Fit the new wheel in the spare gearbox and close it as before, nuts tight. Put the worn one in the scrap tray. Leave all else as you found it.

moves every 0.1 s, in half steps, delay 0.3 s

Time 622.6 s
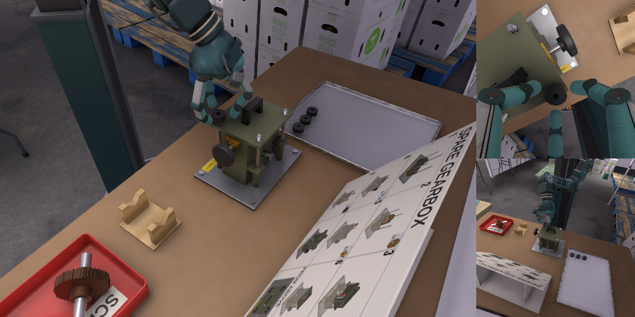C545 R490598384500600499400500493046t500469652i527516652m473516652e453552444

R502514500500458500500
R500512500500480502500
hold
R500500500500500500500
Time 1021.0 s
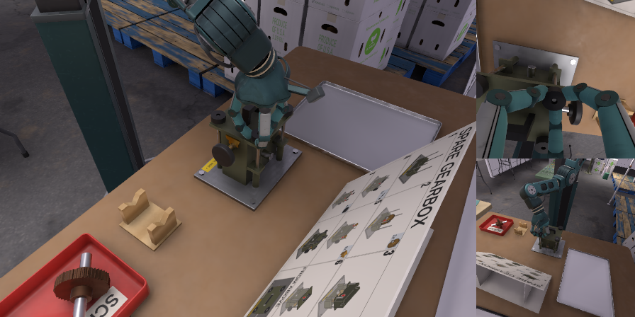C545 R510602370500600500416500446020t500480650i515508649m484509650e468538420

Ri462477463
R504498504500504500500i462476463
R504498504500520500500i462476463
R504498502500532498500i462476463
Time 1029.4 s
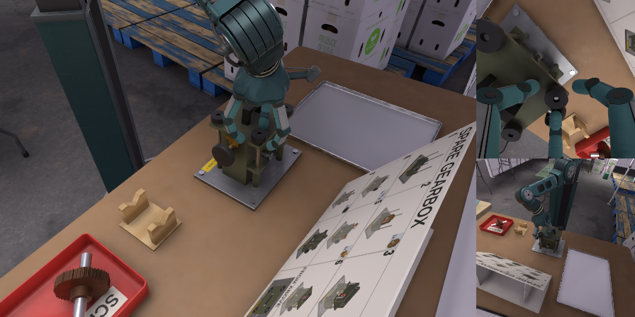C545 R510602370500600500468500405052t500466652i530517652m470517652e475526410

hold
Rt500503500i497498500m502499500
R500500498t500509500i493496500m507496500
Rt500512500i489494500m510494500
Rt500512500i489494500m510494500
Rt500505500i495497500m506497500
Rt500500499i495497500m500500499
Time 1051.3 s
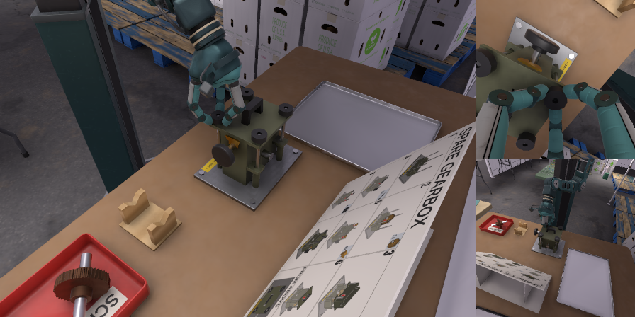C545 R490602384500600500422500563023t500480651i517510652m483510651e451554456

hold
hold
Rt500521489i474484483m525485484
Rt500508497i490494496m509494496
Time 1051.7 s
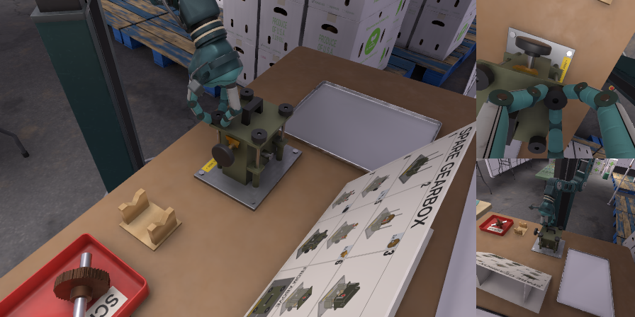C545 R490602384501600499432501574022t500480651i517510652m483510651e450554457

Rt500499500i501500500m499500500
Rt500499500
Rt500498499i501501499m499501499
Rt500498499i501501499m499501499
Rt500495500i506503500m495503500
Rt500492501i509505500m491505501
hold
Rm495503501
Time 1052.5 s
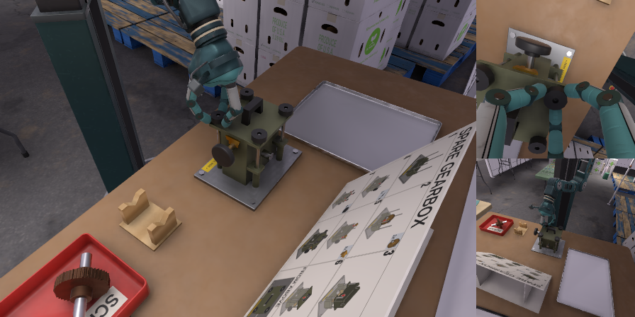C545 R490602384501600499432501574029t500476651i519511652m480511651e450554457

R500498500502498500500i501501501
R500490500502488502500
R500484500500474500500t500499500
R498488500500450500500
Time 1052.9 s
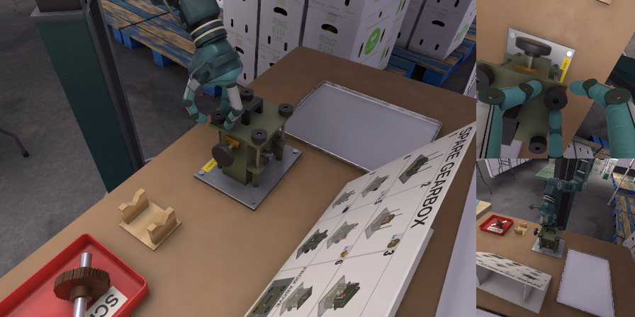C545 R490602384501600499432501574046t500469652i528516652m473516652e451554457

R498496500500430500500
R500500500500420500500
R502500500500418500500
R500498498500418500500
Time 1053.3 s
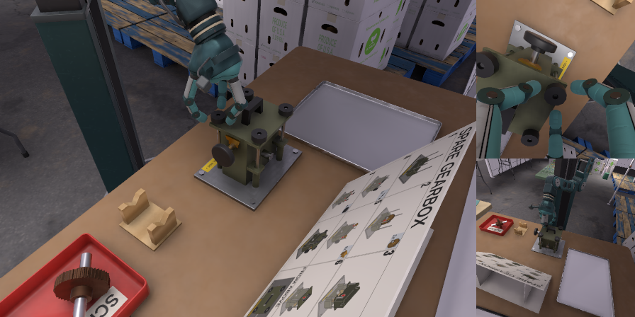C545 R490599384500600500414500551047t500468652i527516653m472516653e451554453

R500498498500418500500
R500500500500418500500
R500502500502422500500
R500510500502442500500
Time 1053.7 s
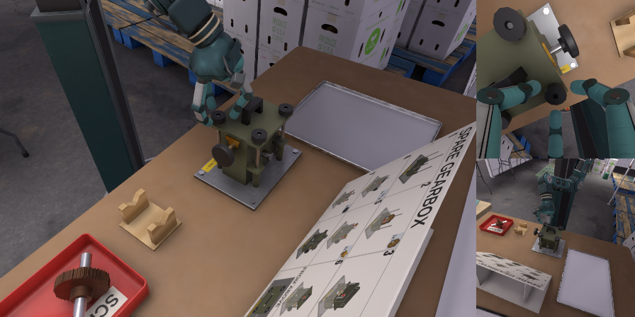C545 R490599384500600500400500491047t500468652i527516653m472516653e453552444

R502516498500464500500
R502512500500484502500
hold
R500500500500500500500
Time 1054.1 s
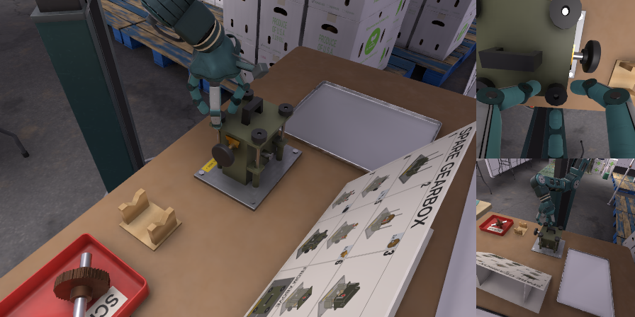C545 R490601385500600500417500444047t500468652i527516653m472516653e455549437

R498500500
hold
hold
hold
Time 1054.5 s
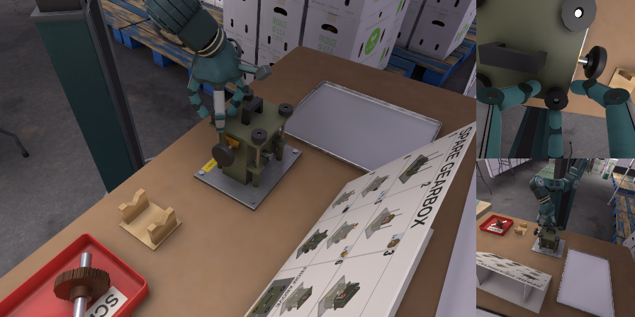C545 R490602384500600500420500440047t500468652i527516653m472516653e456549437

Rt500505501i495497500m505497500
Rt500510501i490494500m510494500
Rt500512500i489494500m511494500
Rt500504498i494497498m505497498
Rt500508497i489494496m510494496
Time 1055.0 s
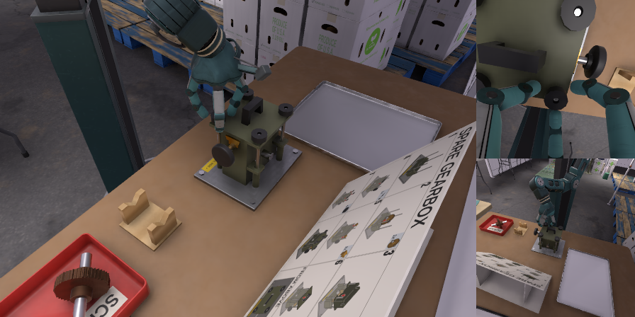C545 R490602384500600500420500441042t500470653i525515653m474515653e456549437

Rt500508497i489493495m510494495
R502500500500506500500t500509498i488493495m511494496
R502500502500520500500t500508497i489494495m511494495
R502500502500530500500t500509496i488493494m512493494
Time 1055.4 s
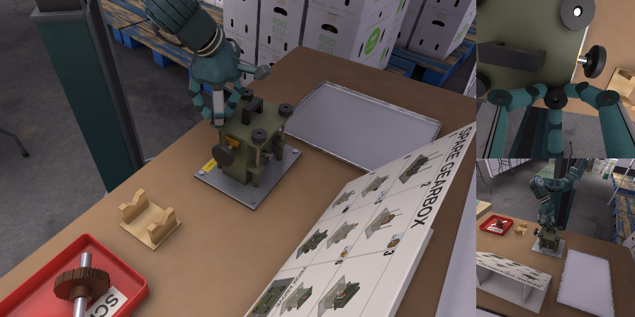C545 R490602384500600500420500441023t500480651i517510652m483510651e456549437

R502500502500532500500t500510496i487492493m513493494
R500500500500524500500i485491492m514492493
R498500498500512500500i483491491m515492492
Rt500509496i483490491m514492493
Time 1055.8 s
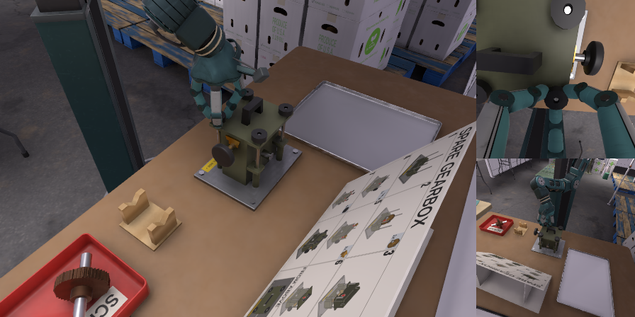C545 R490602385500600500411500454022t500481651i517510652m483510651e455550440

Rt500510495i482490490m515492492
Rt500511494i481489489m516492491
R500500500500508500500t500512494i480489488m517491490
R500500498500522500500i479488488m518491490
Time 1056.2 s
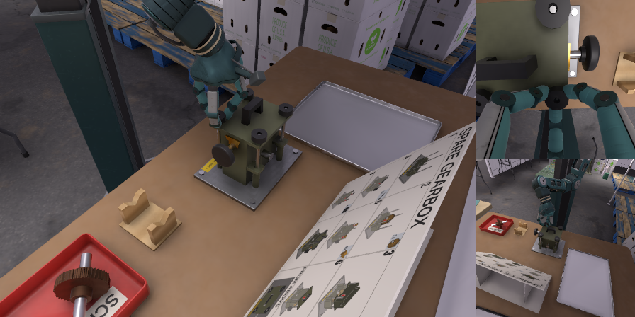C545 R490602385500600500408500461019t500483651i516509652m485509651e454550440

R498500498500530500500t500513493i478488486m519490489
R498500498500532500500t500514493i477487486m520490488
R498500498500526500500i476487485m521490488
Rt500515492i475486484m521489487
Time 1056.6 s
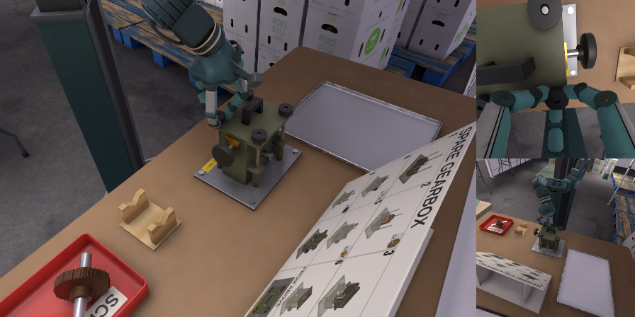C545 R490602385500600500403500474018t500483651i516509652m485509651e453551443

Rt500516491i474486483m522489486
Rt500517491i473485482m523488485
Ri473485482m523488485
R498500498498510500500m524488485
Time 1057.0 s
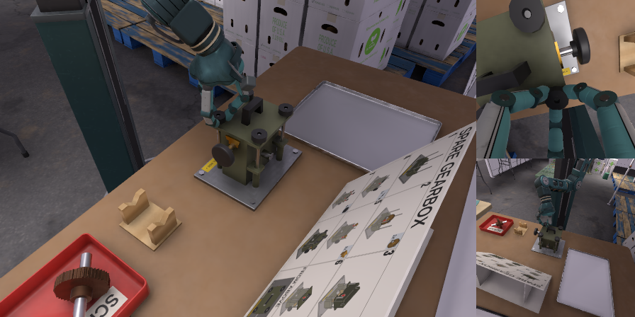C545 R490602385500600500401500484018t500483651i516509652m485508651e453552444

R498500498498522500500i473485482m524489485
R498500498500530500500i473485482m524489485
R498500498500532500500i473485482m524489485
R498500498500526500500i473486482m523489486
R498498498500514500500i473486482m523489486
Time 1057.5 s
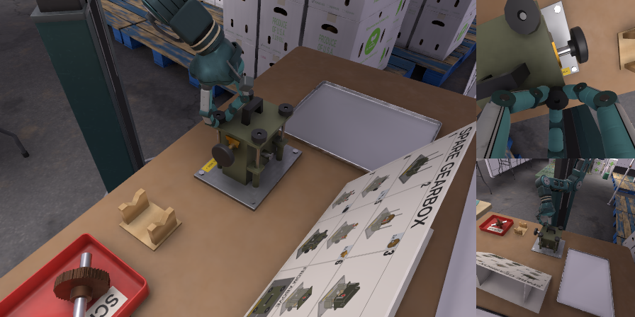C545 R490602385500600500400500495018t500483651i516509652m485508651e452552447

Ri473486482m523490486
Ri473486482m523490486
Ri473486482m524490486
R498500500500508500500i473486482m524490486
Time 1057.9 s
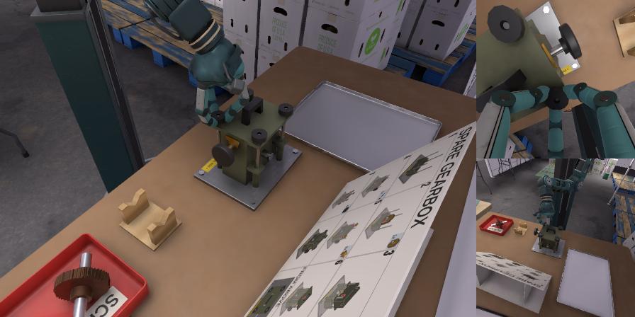C545 R490602385500600500400500509018t500483651i516509652m485508651e452553448

R498500500500522500500i473486482m524490486
R498498500500532500500i474486483m524490486
R498498498500534500500i474486483m523490486
R498498498500526500500i474486483m523491486
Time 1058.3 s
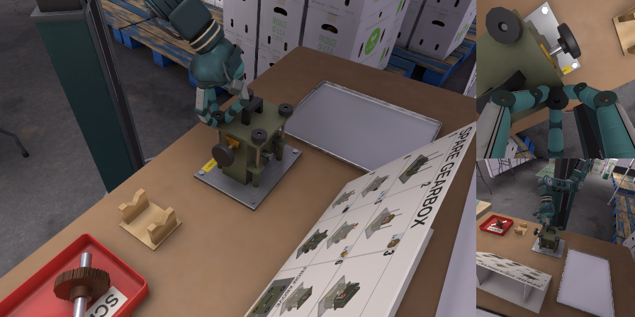C545 R490602385501600500401501516018t500483651i516509652m486508651e452553450

Ri474486483m524491486
Ri474486483m523491486
R498498500500504500500i474486483m523491486
Ri474486483m524491486
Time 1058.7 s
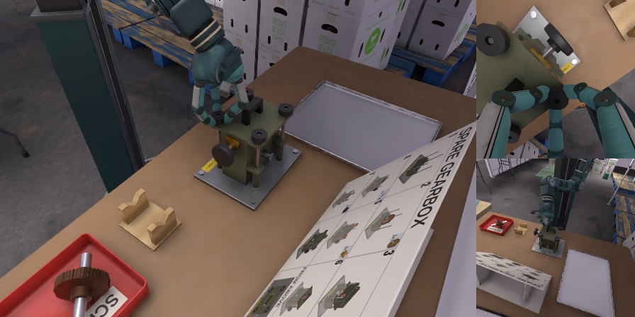C545 R490602384501600500405501532018t500483651i516509652m485508651e451553452

Ri474486483m524491486
R496500500500510500500i474486483m524492486
R496500498500522500500t501516491i474486483m524492486
R496498498500532502500i474486483m524492486
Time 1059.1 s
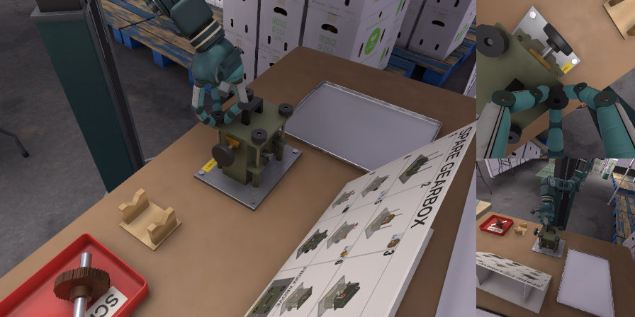C545 R490602384501600500405501533018t500483651i516509652m486508651e451553452

R496498500500534502500t501517491i474486482m524492486
R496500500500528500500t501517491i473486482m524492486
Rt501517491i473486482m524492486
R496498500t501517491i473486482m524492486
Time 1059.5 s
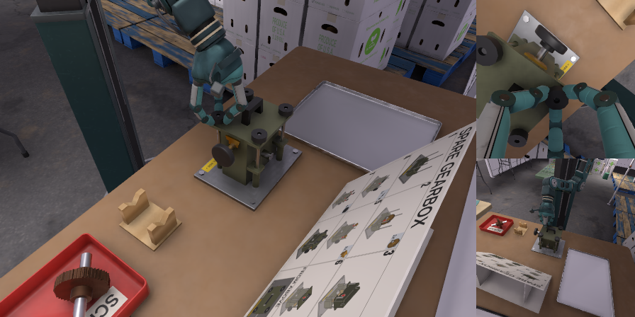C545 R490602384500600500413500550018t500483651i516509652m486508651e451554454

Rt501517491i473486482m524492486
Rt501517491i473486482m524492486
Rt500509496i486492493m513496494
Rt500499500i499500500m501500500
Ri501500500m499500500
Rt500499500i501501500m499501500
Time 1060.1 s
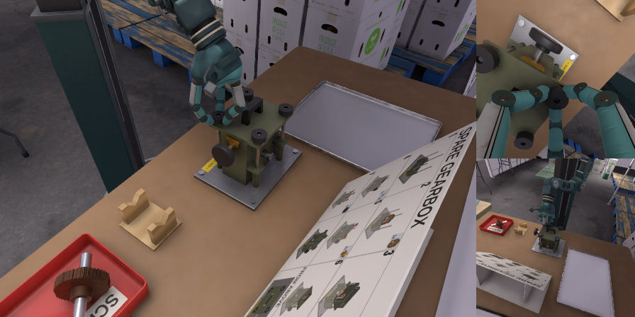C545 R490602384500600500416500554018t500483651i516509652m486508651e451554455

Rt500499499i501501499m499501499
Rt500499499i502501499m498501499
Rt500491500i508504500m492505500
Rt500486501i510506501m488507501
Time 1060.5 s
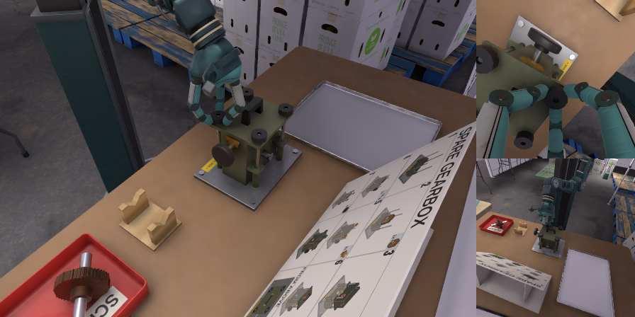C545 R490602384500600500416500555024t500479652i518510652m483510651e451554455

Rt500488501m490506501
Rt500495501
hold
Rm499500501
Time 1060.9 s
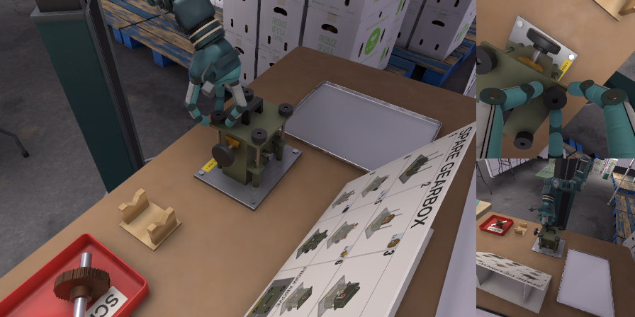C545 R490602384500600500417500555046t500467652i526515652m473515652e451554455

R502494500500496500500
R502480500500490500500
R502476500500488500500
hold
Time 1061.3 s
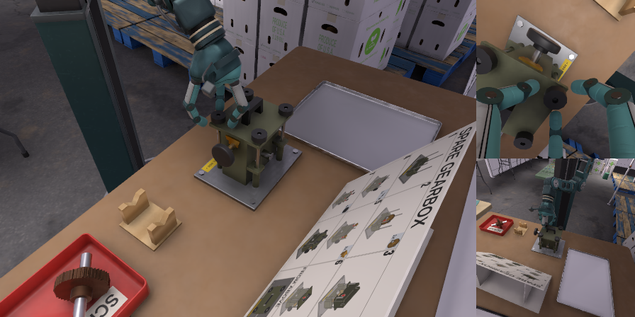C545 R490601384500600500416500554050t500467653i528516653m471517653e451554455

hold
hold
R502490504500486500500t500503499i497498499m503498499
R505478508500472500500t500508498i491495497m510494497
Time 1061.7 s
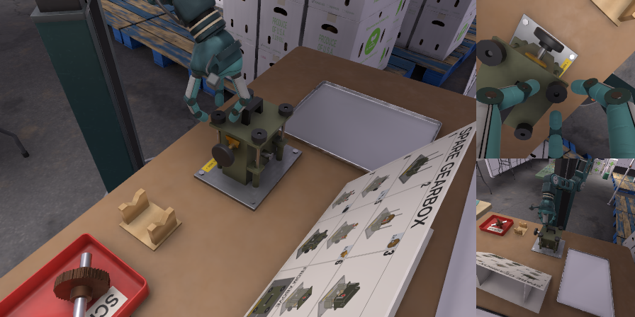C545 R490598384500600500413500549050t500467653i528516653m471517653e451554453

R507476510500468500500t500503499i496498499m504498499
R509480511500468500500t500499501i502501501m499501501
R514486519500466500500
R518492527500466500500t500498501m497502501
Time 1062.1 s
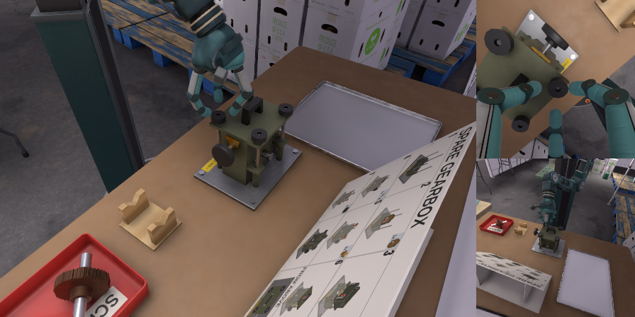C545 R491595386500600500406500534037t500472651i523513651m477513651e452553452

R521498532500466500500
R523502536502466500500
R525502536502466500500
R525500534500466500500
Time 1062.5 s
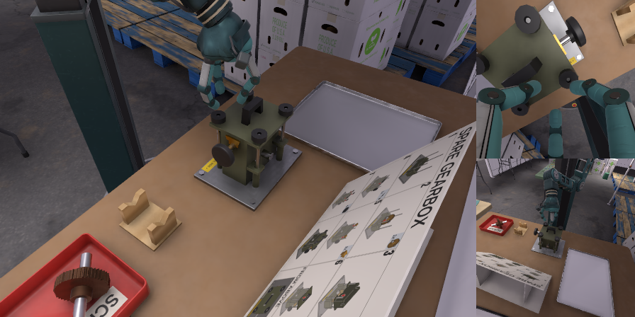C545 R495593391500600499400500509045t500469653i527515653m473516653e452553452

R525498532500466500500
R522500530502468500500
R520506529502468500500
R516512525500468500500
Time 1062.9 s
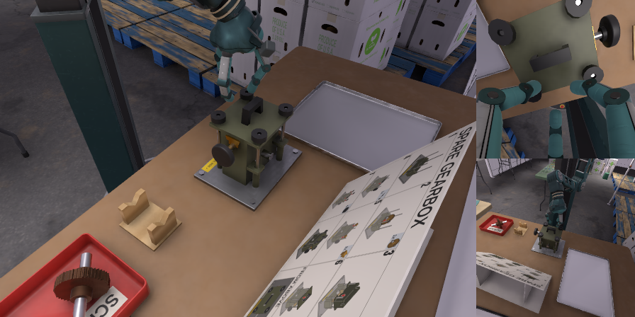C545 R500593399500600499401500483046t500469653i527516653m473516653e453553453

R514516519500468500500
R509520513502470500500
R505522508502476500500
R502522502500482500500
